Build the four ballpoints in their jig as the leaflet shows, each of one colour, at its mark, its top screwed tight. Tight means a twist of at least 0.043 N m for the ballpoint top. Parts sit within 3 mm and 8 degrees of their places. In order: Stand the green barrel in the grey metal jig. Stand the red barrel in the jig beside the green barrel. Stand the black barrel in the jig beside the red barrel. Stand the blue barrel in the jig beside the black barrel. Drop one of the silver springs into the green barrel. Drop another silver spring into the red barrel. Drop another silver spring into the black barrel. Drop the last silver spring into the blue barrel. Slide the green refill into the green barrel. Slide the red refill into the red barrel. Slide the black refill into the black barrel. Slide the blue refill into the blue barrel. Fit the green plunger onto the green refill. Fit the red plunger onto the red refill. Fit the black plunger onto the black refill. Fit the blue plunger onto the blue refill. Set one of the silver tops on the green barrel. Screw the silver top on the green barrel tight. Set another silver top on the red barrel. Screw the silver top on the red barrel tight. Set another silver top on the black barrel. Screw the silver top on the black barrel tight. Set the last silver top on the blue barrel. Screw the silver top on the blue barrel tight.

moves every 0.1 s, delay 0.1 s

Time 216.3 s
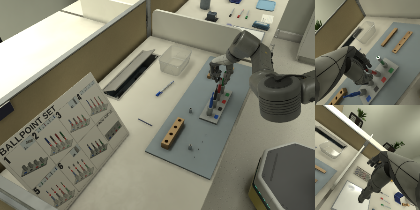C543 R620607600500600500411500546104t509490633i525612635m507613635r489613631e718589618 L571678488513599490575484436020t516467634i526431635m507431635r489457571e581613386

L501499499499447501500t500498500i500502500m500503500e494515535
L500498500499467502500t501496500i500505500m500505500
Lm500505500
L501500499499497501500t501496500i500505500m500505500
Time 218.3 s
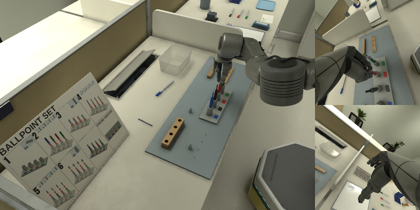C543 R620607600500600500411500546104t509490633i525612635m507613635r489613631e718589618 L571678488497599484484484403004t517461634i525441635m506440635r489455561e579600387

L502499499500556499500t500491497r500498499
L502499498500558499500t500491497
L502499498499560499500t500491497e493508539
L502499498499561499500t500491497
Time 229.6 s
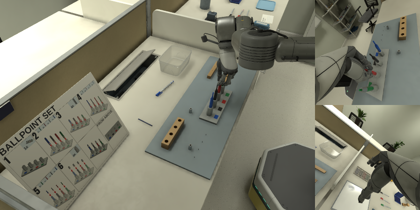C543 R620607600500600500411500546104t509490633i525612635m507613635r489613631e718589618 L571679488497599515476485596005t517462634i527442635m506439636r488453560e574600424

Lt500500499i500499500m500499500
Lt500503500i500496500m500495500
Lt499507500i501489500m500491499r500502504
Li499490500r501503507
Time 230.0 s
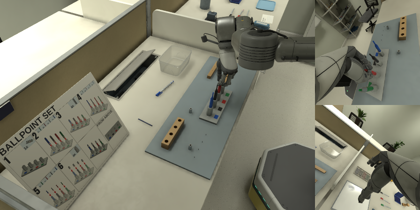C543 R620607600500600500411500546104t509490633i525612635m507613635r489613631e718589618 L571679488497599515475485596011t516464634i527438635m506435635r488453560e574600424

Lt500503500i499495500m500497500r501503507
L501497499t500501500i499499500m500499500r500501506
L501489499500499500500i500499500r500500504
L500480498500496500500m500499500r500500503e499485500
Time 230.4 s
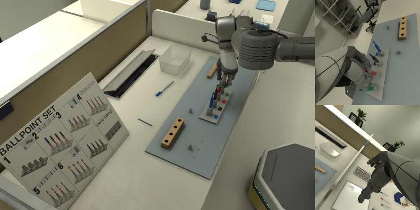C543 R620607600500600500411500546104t509490633i525612635m507613635r489613631e718589618 L571679488497599515475485596022t515469634i526431635m506430635r489456569e574600424

Re497501500 L499469498499490500500e500471504
L493466495498481500500e500472502
L481469491497467499500e501479496
L471483484497456497500e500494492
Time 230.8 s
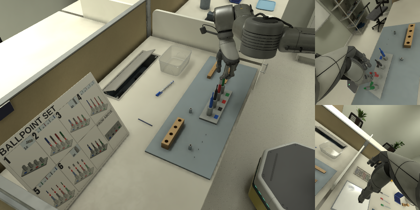C543 R620607600500600500411500546104t509490633i525612635m507613635r489613631e718588618 L569667487493599512457486589023t515469634i526430635m506429635r489456571e574590424

L463494482497452496500e500502492
L461506480497452496500e500510492
L462515480498452496500e499517493
L465520481499452497500e500519491
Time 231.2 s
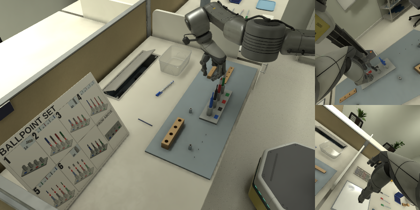C543 R620608600500600500411500546104t509490633i525612635m507613635r489613631e718589618 L554666480494600502410493542023t515469634i526430635m506429635r489456571e574590420

L468526482499452497500
L472531484500453496500
L476536486502453496500
L481538488502454497500
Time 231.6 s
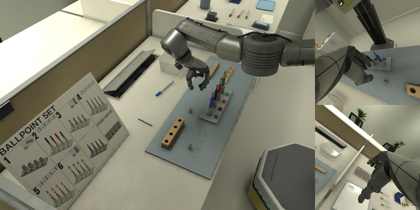C543 R620607600500600500411500546104t509490633i525612635m507613635r489613631e719588618 L541677473500600499403500476023t515469634i526430635m506429635r489456571e574598415

L487536491502458498500
L493531494503465499500e504516476
L498524497503474500500
L500515498502483500500
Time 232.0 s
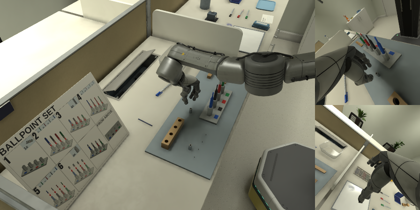C543 R620607600500600500411500546104t509490633i525612635m507613635r489613631e719588618 L536692470504600502431504428023t515469634i526430635m506429635r489456571e576607406

L502506500501492500500
L502502500
L502500500501500501500
hold
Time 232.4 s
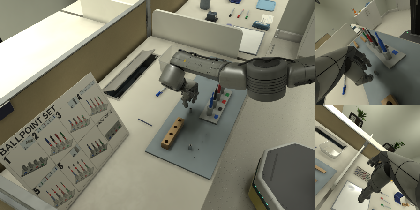C543 R620607600500600500411500546104t509490633i525612635m507613635r489613631e718589618 L536695470504600503440505420023t515469634i526430635m506429635r489456571e576609401

hold
L506509497
L510519496
L509523496
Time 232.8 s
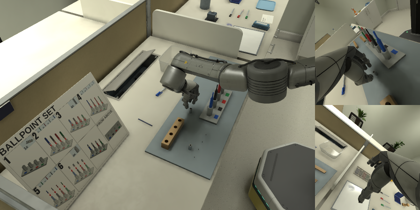C543 R620607600500600500411500546104t509490633i525612635m507613635r489613631e718589618 L537697470504600504440505420023t515469634i526430635m506429635r489456571e577609400

L504518499t500499500i500501500m500501500
L502511500t501496500i500504500m500504500
hold
Lt501496500i500504500m500504500
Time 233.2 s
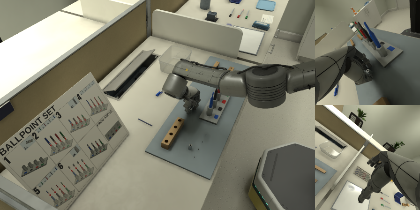C543 R620607600500600500411500546104t509490633i525612635m507613635r489613631e718589618 L538704469504600504439506421019t516467634i526432635m506432635r489456571e577614401

Lt500497500i500504500m500504500
Lt500497500i500504500m500504500
Lt500497500i500505500m500504500
Lt501497500i500505500m500504500
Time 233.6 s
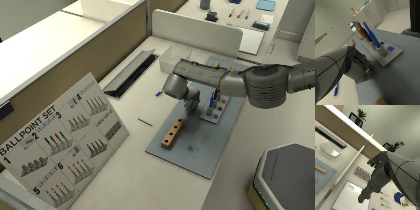C543 R620607600500600500411500546104t509490633i525612635m507613635r489613631e718589618 L538704469504600504439505421010t516463634i526437635m506437635r489456571e577614401

Lt501497500i500505500m500504500
Lt500501500i499505500m500504500
L501498500t500498499i499501499m500500499
Lt501492498i499501499m500501499r500500498
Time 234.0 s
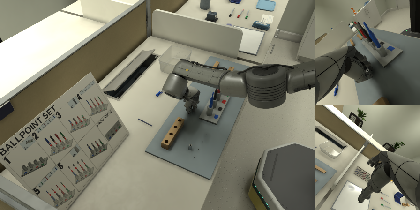C543 R620607600500600500411500546104t509490633i525612635m507613635r489613631e718589618 L538704469504600504439505421006t516463635i526442636m506440635r489456571e577614401

Lt501489497i499501499m500502499r500500497
Lt501491498i499503499m500503499r500500497
Lt500493498i499505498m500505498r500500497
L501496499t500493498r500500497
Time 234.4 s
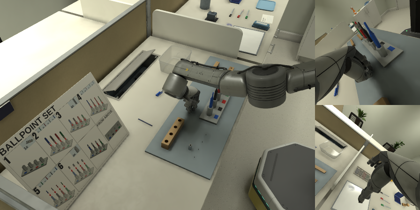C543 R620607600500600500411500546104t509490633i525612635m507613635r489613631e718589618 L538704469504600504439505421004t517460634i525440635m506439635r489456568e577614401

L501491499500499500500t500493498r500500497e498494502
L502484499500492500500
L502477500500480500500t500493498r500499497
L503470499500469500500t500492497i499503499r500499497
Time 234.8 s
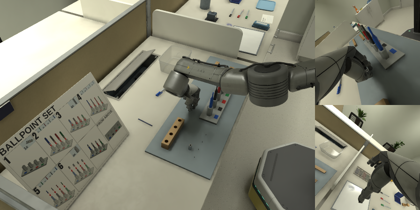C543 R620608600500600500411500546104t509490633i525612635m507613635r489613631e718589618 L538701469504600504443505418004t517460634i526441635m507440635r489456565e577611398

L505465499500461501500t500492497r500499497e507454464
L507466499500462501500t500492498r500499498
L508473500501470500500t500493498
L508480501501477500500t500493498r500498499
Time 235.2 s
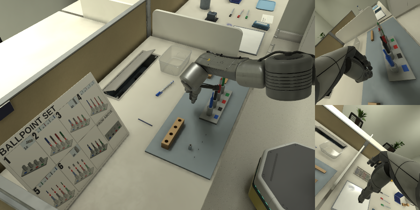C543 R620607600500600500411500546104t509490633i525612635m507613635r489613631e718588618 L540687469501600504493504400004t517460634i525441635m507440635r489455561e580594384

L505483501501479501500t500493498
L509484502501482500500t500493498e503468504
L511487502501486499500t500493498e508508479
L509489500500487500500t500493498e510534467
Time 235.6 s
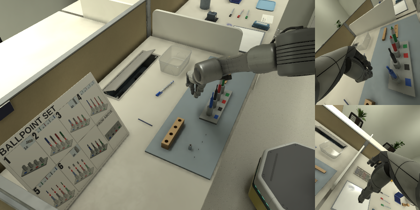C543 R620608600500600500411500546104t509490633i525612635m507613635r489613631e718589618 L543680470500600504520504402004t517460634i525441635m507440635r489453560e582577384

L503490496500487501500t500493498e510531471
L503490499501488501500t499493498e508523480
L505491501501488500500t499493498e506520486
L506491501501488500500t499493498e505518490
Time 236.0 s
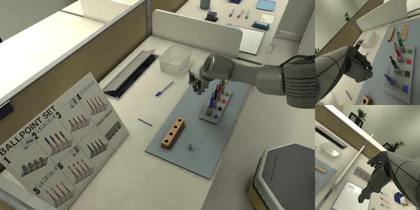C543 R620607600500600500411500546104t509490633i525612635m507613635r489613631e718589618 L544676470499600504537504407004t517460634i525441635m507440635r489453560e586588372

L506491500500488500500t499492498
L512487500500480500500t499492498
L520480502500468500500t499493498
L527476503500459501500t499493497i500503499
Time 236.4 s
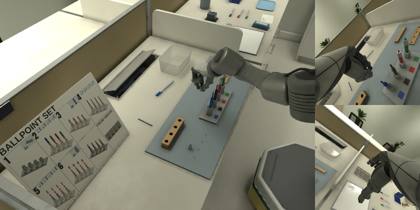C543 R620607600500600500411500546104t509490633i525612635m507613635r489613631e718589618 L548672470498600504559504419004t517460634i525441635m507440635r489453560e588594367

L531478505500457501500t499493497
L532486505500459501500t499493498e485517528
L530496505499464500500t499493498e482517537
L523503504498472500500t499493498
